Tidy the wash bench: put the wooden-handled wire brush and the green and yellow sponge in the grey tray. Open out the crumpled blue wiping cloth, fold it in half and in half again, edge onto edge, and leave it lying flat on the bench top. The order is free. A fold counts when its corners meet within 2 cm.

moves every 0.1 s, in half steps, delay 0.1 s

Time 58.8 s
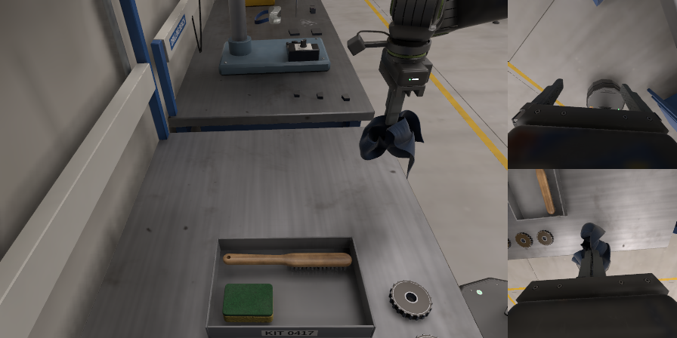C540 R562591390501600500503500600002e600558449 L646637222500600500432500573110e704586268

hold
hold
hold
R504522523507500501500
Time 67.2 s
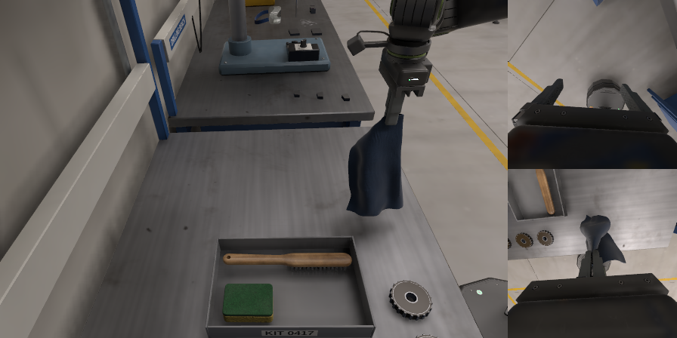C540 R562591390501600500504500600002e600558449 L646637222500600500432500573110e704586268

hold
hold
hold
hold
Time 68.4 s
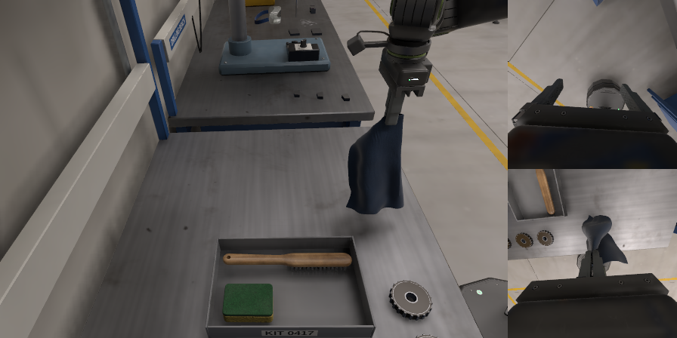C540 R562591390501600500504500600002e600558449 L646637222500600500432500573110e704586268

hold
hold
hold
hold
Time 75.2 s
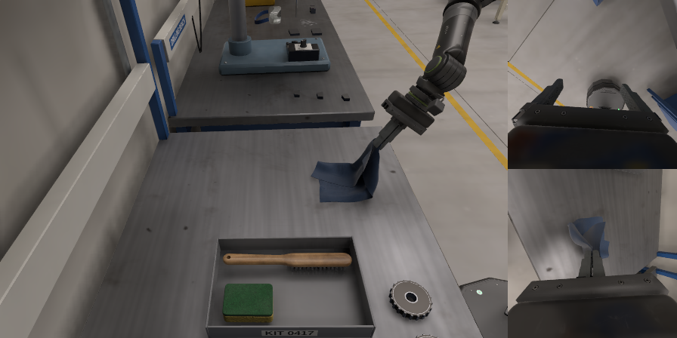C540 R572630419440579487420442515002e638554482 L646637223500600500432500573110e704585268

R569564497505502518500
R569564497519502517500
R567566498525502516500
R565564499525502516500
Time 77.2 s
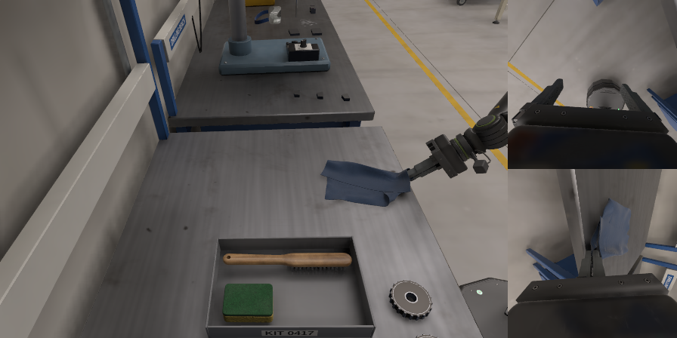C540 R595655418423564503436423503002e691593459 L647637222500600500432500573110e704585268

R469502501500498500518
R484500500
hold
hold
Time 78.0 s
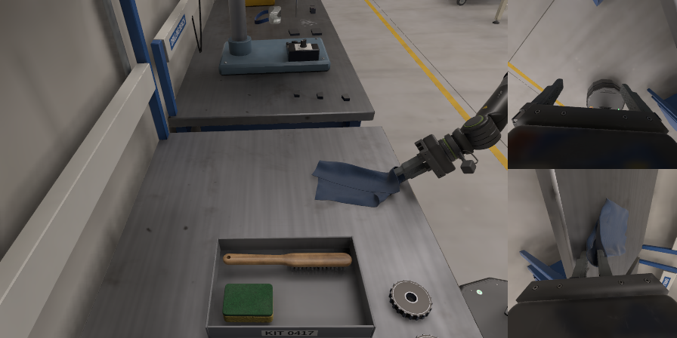C540 R588654418422563503437422501018e683593460 L647637222500600500432500573110e704585268

R547490499499502494522
R546478497498506492500
R532468496498510492500
R519460494498516488500
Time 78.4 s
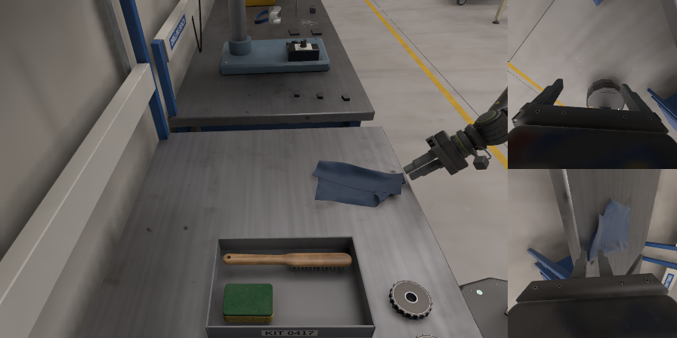C540 R596651417425566505434425505024e689592460 L647637222500600500432500573110e704585268

R512456493498520483500
R508454493497522481500
R508456493497522481500
R509464495499518485500
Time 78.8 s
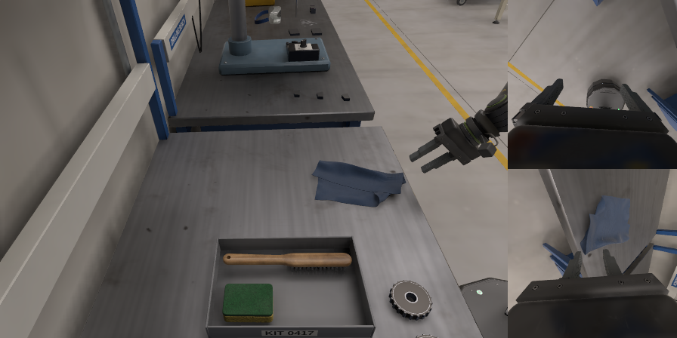C540 R598641416435575514427434517040e685592461 L646637222500600500432500573110e704585268

R508474498500512491500
R506486499500506496500
hold
hold
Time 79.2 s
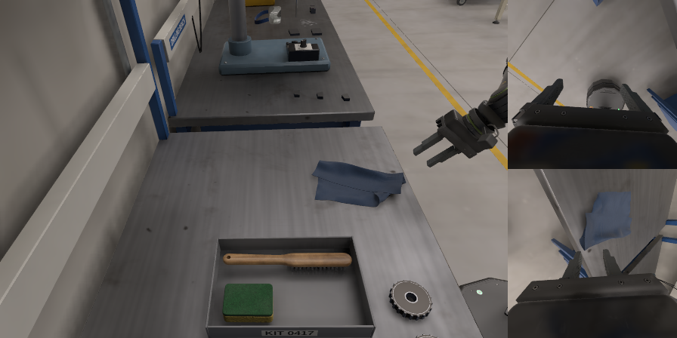C540 R599637415442579518424439523040e679593462 L646637222500600500432500573110e704585268

hold
hold
hold
hold
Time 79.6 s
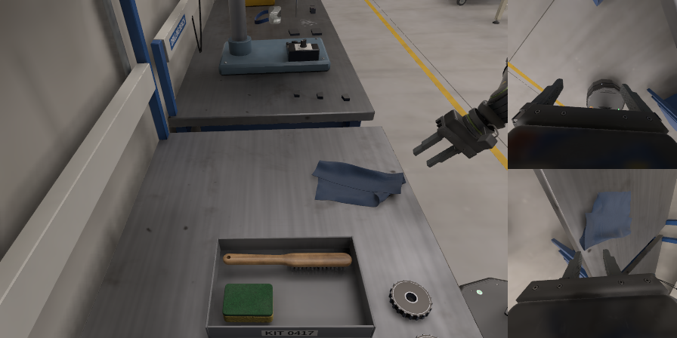C540 R599637415442579518424439523040e678593462 L646637222500600500432500573110e704585268

R503500501
hold
hold
hold
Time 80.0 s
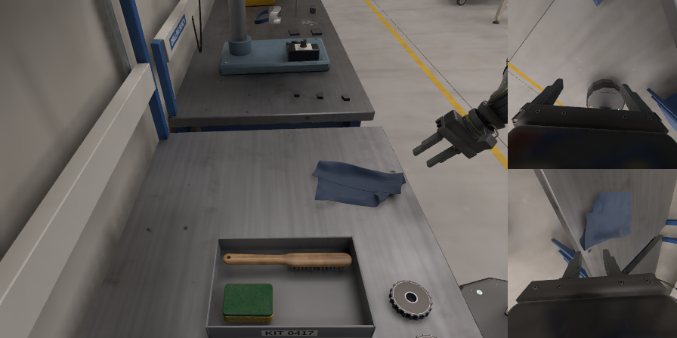C540 R599637415442579518424439523040e678593461 L647637222500600500432500573110e704585268

R493500499496510500506
R482500501492522498500
R473500501488528495500
R470500503487532493500
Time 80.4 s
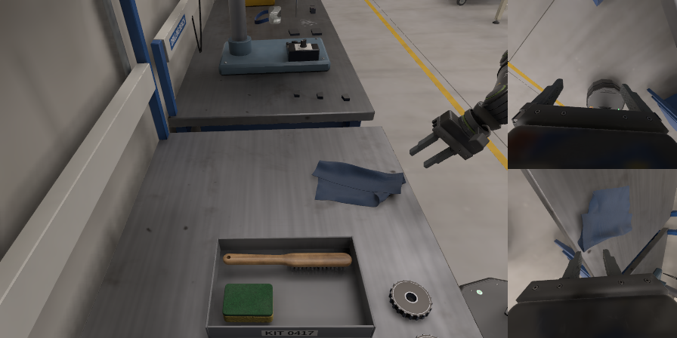C540 R596637415445581521427441534040e674594461 L647637222500600500432500573110e704585268

R468500504487532493500
R470500503485534494500
R471500502485534494500
R470500500486532496500
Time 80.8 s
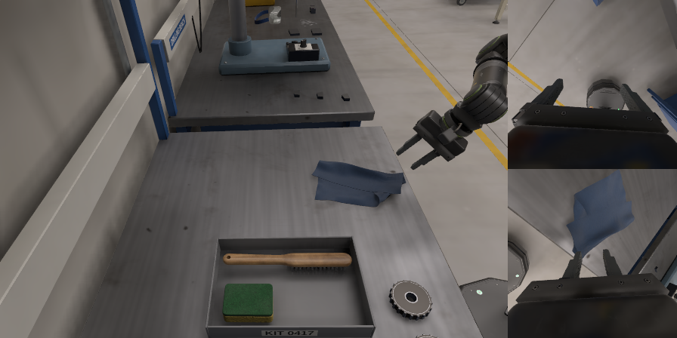C540 R589638416455586525436449557040e658592462 L646637222500600500432500573110e704585268

R469502501486532496500
R469502501487534493500
R469502501487534493500
R470504500485532494500
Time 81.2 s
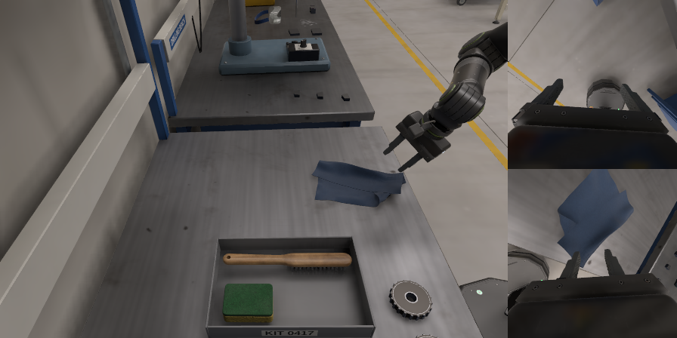C540 R581639416466590526451459577046e645589461 L646637222500600500432500573110e704585268

R471506502485532494500
R471506502486534496500
R470508500486534496500
R473510501487532493500
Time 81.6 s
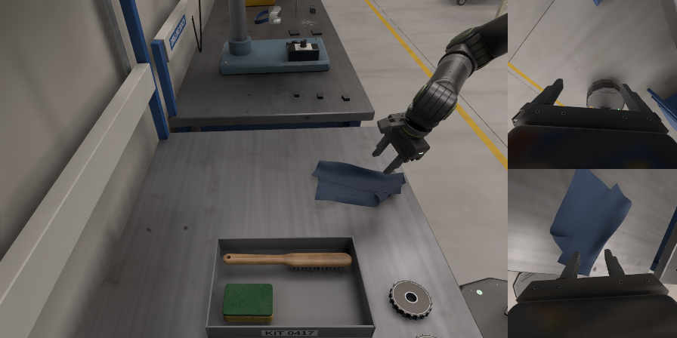C540 R574641416476594524472469591046e635586460 L646637223500600500432500573110e704586268

R473510501487532493500
R475512500486532496500
R478514501486532496500
R478512501485534494500
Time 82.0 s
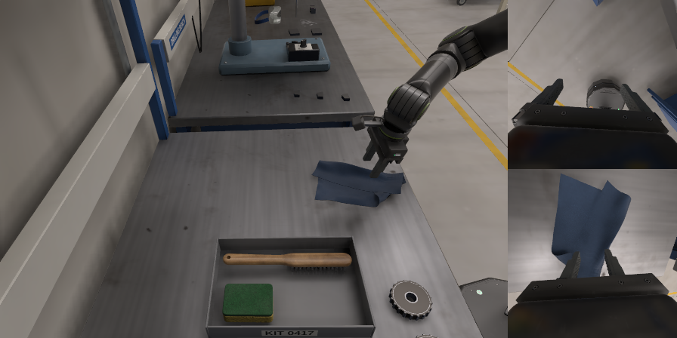C540 R568644416486597519495480598046e628584457 L646637222500600500432500573110e704586268

R479512500485534494500
R482512501486532496500
R487512500486532496500
R489512501485534494500
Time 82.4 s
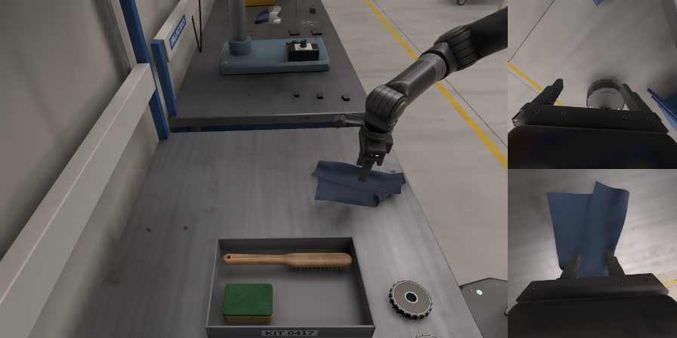C540 R563647416495599511520490598046e624582455 L646637222500600500432500573110e704586268

R489512501487534493500
R491514500488530495500
R496522500492520498500
R497528499496510500500
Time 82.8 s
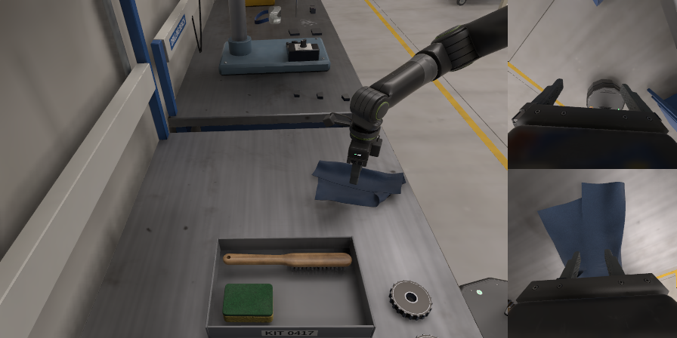C540 R560651416501600502542498591046e621581453 L646637222500600500432500573110e704586268

R500518500
hold
hold
hold
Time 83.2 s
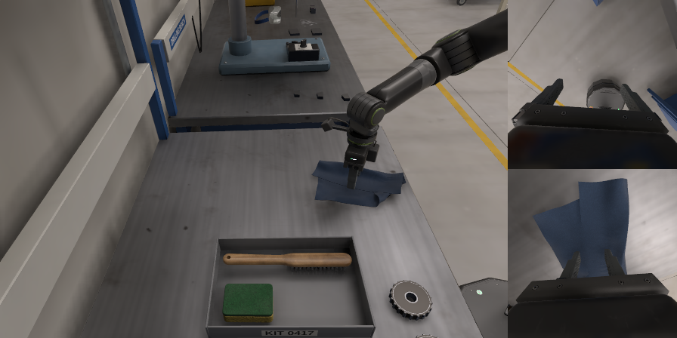C540 R559655416501600501545499590046e621583451 L646637222500600500432500573110e704586268

R503498501
R503500501
hold
hold
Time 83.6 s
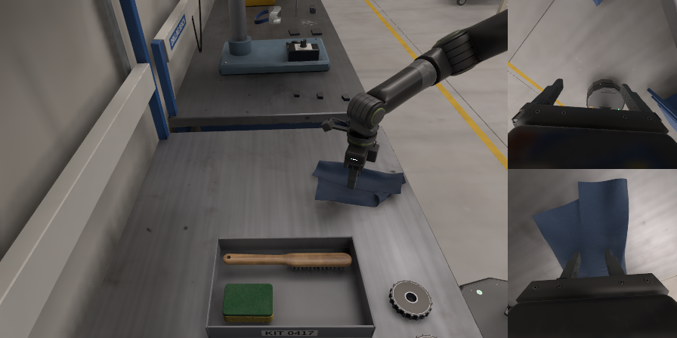C540 R559655416501600501544499590046e622583451 L646637222500600500432500573110e704586268

R504500498
hold
R503500501
hold
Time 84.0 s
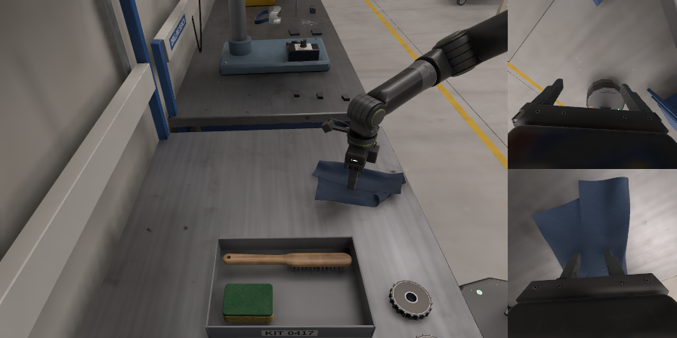C540 R559655416501600501544499590046e622584451 L646637222500600500432500573110e704586268

R503500501
hold
R503500501
hold
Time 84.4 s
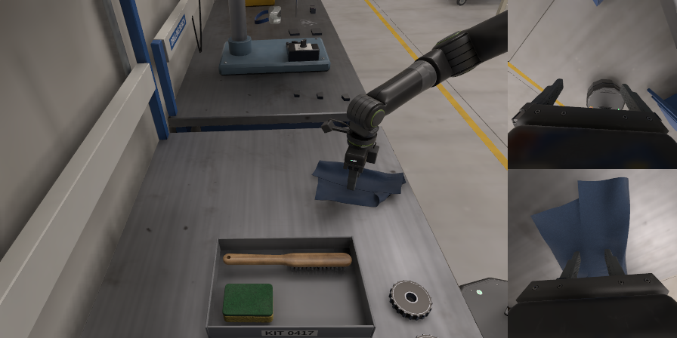C540 R559656416501600501544499590046e622584451 L646637222500600500432500573110e704586268

hold
hold
R504498498
R504500500
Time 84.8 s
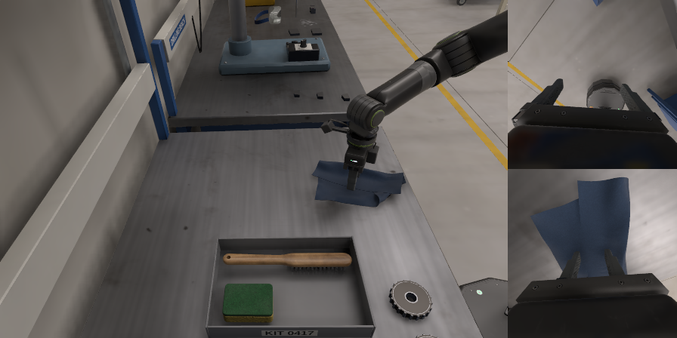C540 R559656416501600501544499590046e622584451 L646637222500600500432500573110e704586268

R503500501
R503500501
R502500499
hold
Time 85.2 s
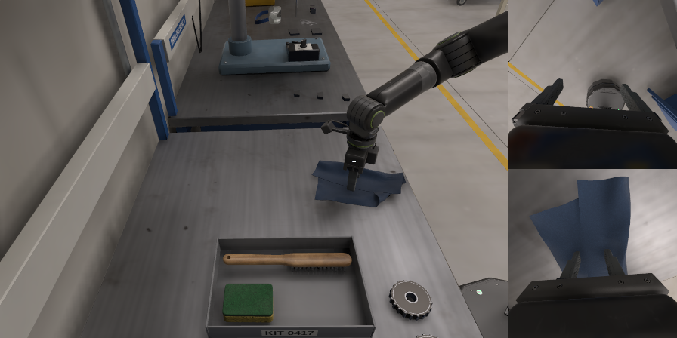C540 R559657416501600501544499590046e622584450 L646637222500600500432500573110e704586268

hold
R504498500
R504504500
R503508501
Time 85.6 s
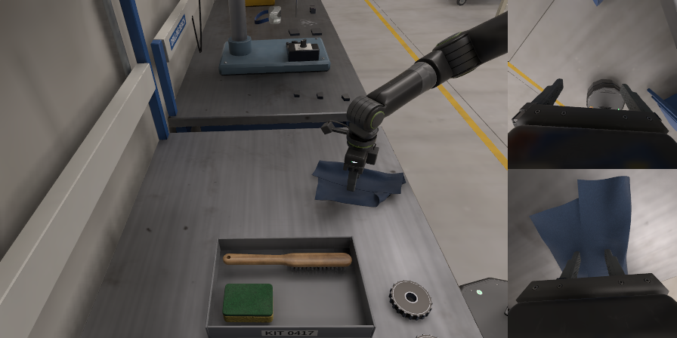C540 R559657416501600501544499590046e622584450 L646637222500600500432500573110e704586268

R503506501
hold
R503502501
hold
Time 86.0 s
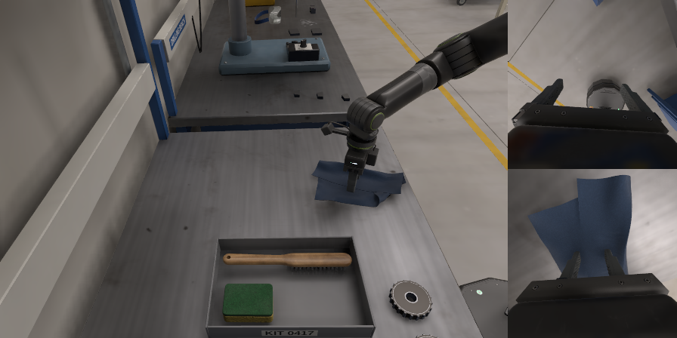C540 R559658416501600501544499590046e622585450 L647637222500600500432500573110e704586268

hold
hold
hold
R505502504500500500493
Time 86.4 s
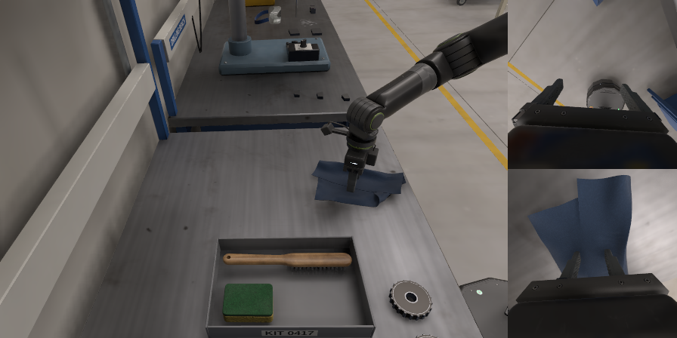C540 R559658416501600501544499590046e622585450 L647637222500600500432500573110e704586268

R507504508500500500490
R507504510500500500490
R508504511
R508504511
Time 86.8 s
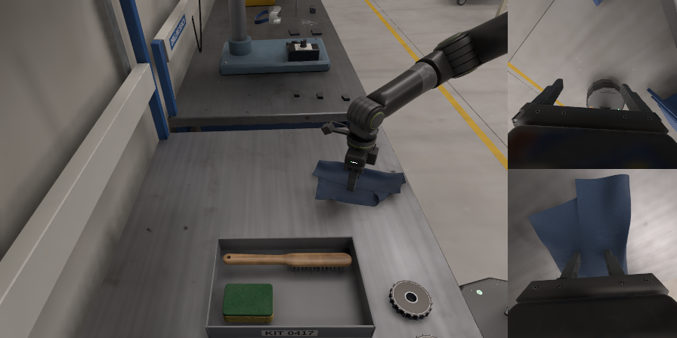C540 R560658417501600501544499590046e622585450 L647637222500600500432500573110e704585268

R508504511
R508504511
R508502511500500500490
R509504509500500500490
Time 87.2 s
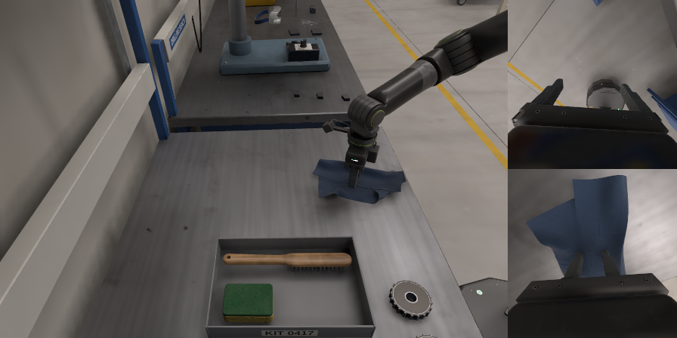C540 R561658419501600501544499590034e623584452 L647637223500600500432500573110e704586268

R508504507500500500490
R508502507500500500490
R506502506500500500490
R504504503500500500492
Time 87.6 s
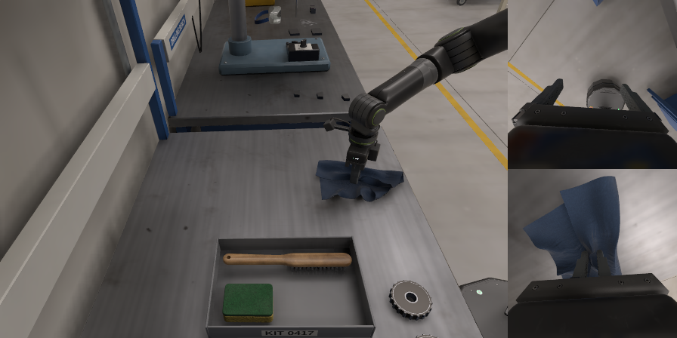C540 R562658421501600501544499590014e624583454 L647637222500600500432500573110e704586268

R503504501500502500493
hold
hold
hold
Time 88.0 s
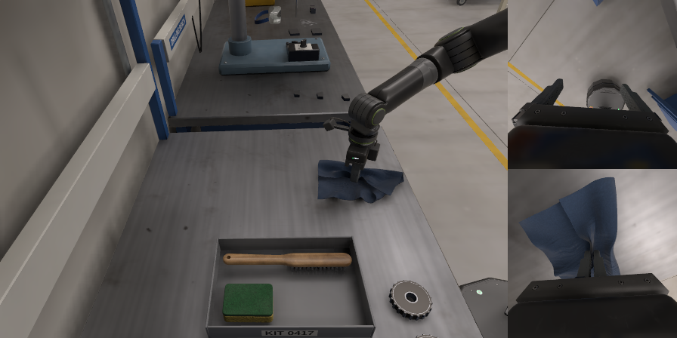C540 R561658421501600501545498589005e624583454 L647637222500600500432500573110e704585268

hold
R505480504498500501500
R507456510496500502500
R510448515498500501495
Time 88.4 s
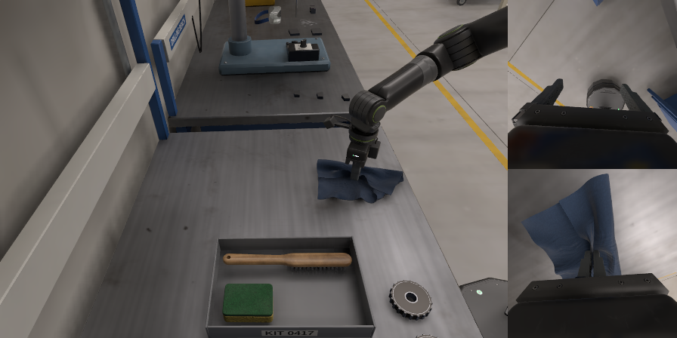C540 R562655422501600501545499590004e624582455 L646637222500600500432500573110e704585268

R512454518
R509472513
hold
hold
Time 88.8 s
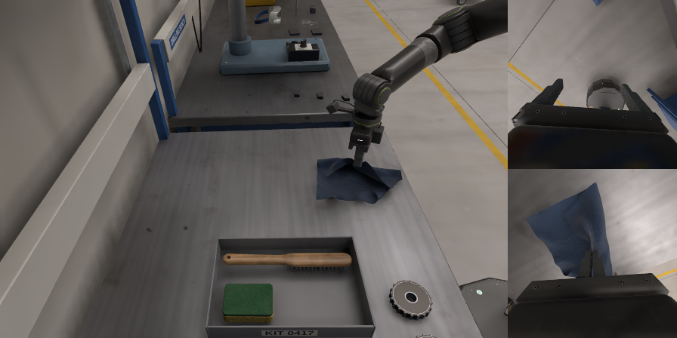C540 R563647425500600500545500590002e623574462 L647637223500600500432500573110e704586268

hold
hold
hold
hold
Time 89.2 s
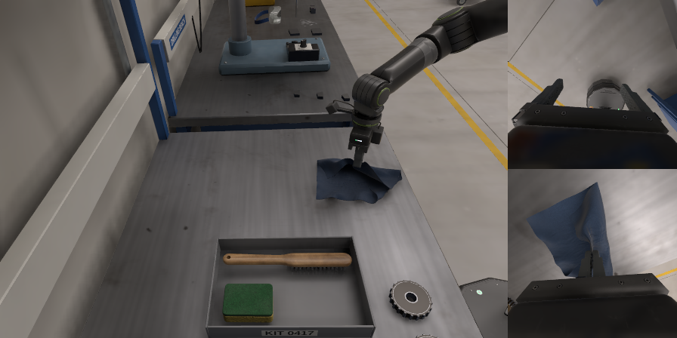C540 R563648425501600500545500589002e623574462 L646637222500600500432500573110e704585268

hold
hold
R502496499
hold
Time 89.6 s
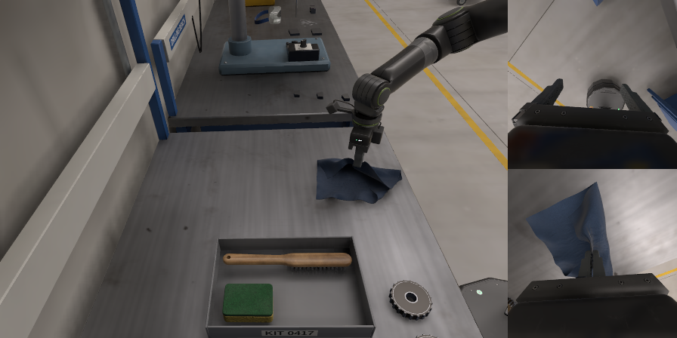C540 R563647425501600500545500589002e623574462 L647637222500600500432500573110e704586268

R504496500
hold
hold
hold
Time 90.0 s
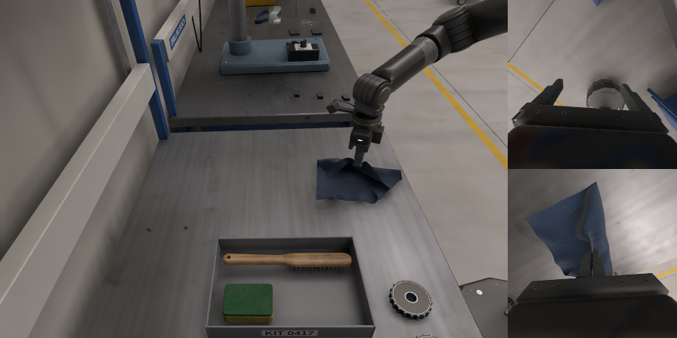C540 R563647425500600500545500589002e623573463 L646637222500600500432500573110e704586268

R504478511491496505500
R506462524484492509500
R507460535478490510500
R509468541474490510500
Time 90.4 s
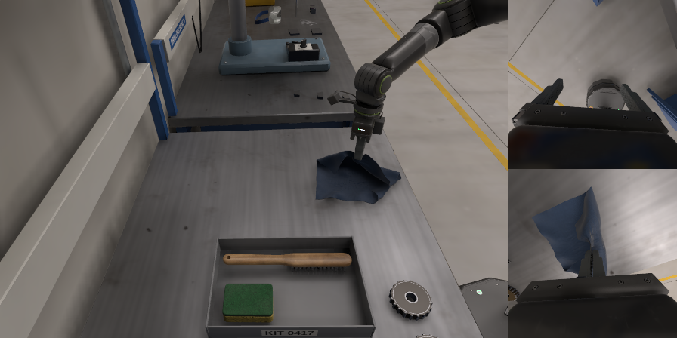C540 R564642428497600492541509591002e624566468 L646637222500600500432500573110e704586268

R508482544472490511500
R506496545470490512500
R503508544470490512500
R502516545470490512500
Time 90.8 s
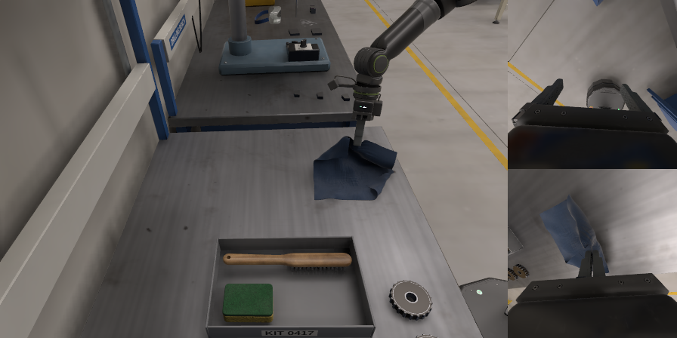C540 R564640438490595470532531589002e627550478 L647637223500600500432500573110e704585268

R502524542472490511500
R504530537475490509500
R504534532477490508500
R502534529479492507500
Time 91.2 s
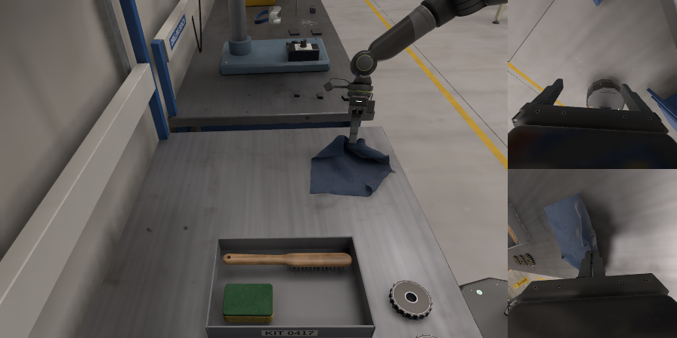C540 R564646447487586450523551583002e632556478 L646637223500600500432500573110e704585268

R501530522483494507500
R503522519489496504500
R505518518490498503500
R505516518492498502500
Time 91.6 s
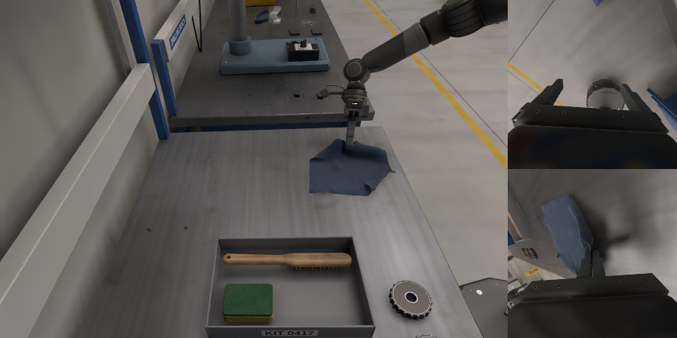C540 R564653452486579440518562576002e631567472 L646637222500600500432500573110e704585268

R504510511
R504502503498500501500
hold
hold
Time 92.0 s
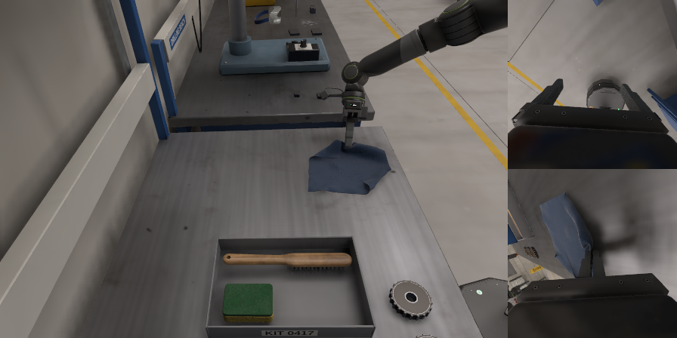C540 R564655454486576437517564575002e629571469 L646637222500600500432500573110e704585268

hold
hold
R502496499500500500518
hold
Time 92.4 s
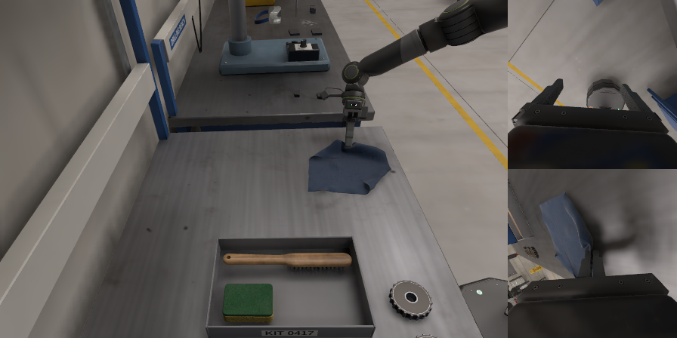C540 R564655454486577437517564575002e629571469 L647637222500600500432500573110e704585268

hold
hold
hold
hold
